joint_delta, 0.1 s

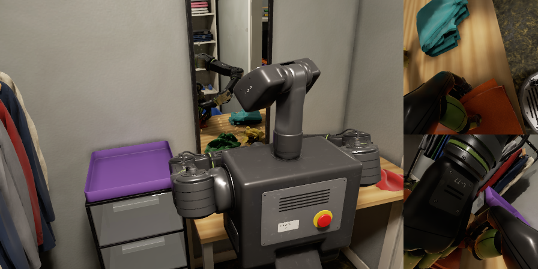R joints 72 40 -88 78 139 -56 -85, 483 -78 872, -5 38 -93, -11 92 38, 1, tips 16 42 122, 21 59 125, 4 58 125, -12 54 122, -27 55 109. L joints 72 2 -89 88 66 -76 23, 382 -113 837, -16 34 -93, -41 83 37, 38, tips 15 -21 124, 21 -73 126, 4 -73 126, -13 -74 122, -27 -75 110. Torso joints 404. Base. Camera -564 313 1580, 90 -18 -40, -22 -97 -6

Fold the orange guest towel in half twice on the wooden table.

R500500500500500500500499t501510496i500491497m500496498r500500500l500500500 L499510499517498497506497t500499500i500500500m500502500r500501500l500501500 B500500500
